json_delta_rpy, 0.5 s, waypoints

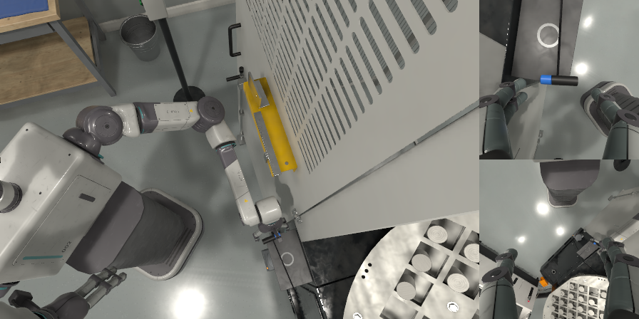R 328 -72 657, 0 0 -100, 0 100 0, 126, tips 0 -75 146, 12 74 147, -12 74 147. L 587 275 44, 23 -19 -95, -62 -79 1, 101, tips 0 59 145, 12 -58 147, -12 -58 146. Camera 519 156 1270, -15 26 -96, 87 49 -1

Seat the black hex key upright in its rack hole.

{"right": {"position": {"x": 0.2, "y": 0.0, "z": 0.0}}, "left": {"position": {"x": 12.9, "y": -8.9, "z": -51.1}, "rotation": {"roll": 0.0, "pitch": -0.1, "yaw": 0.1}, "thumb": {"thumb_x": 0.0, "thumb_y": -0.1, "thumb_z": -0.1}, "index": {"index_x": 0.0, "index_y": 0.0, "index_z": -0.4}, "middle": {"middle_x": 0.0, "middle_y": 0.1, "middle_z": -0.4}}}
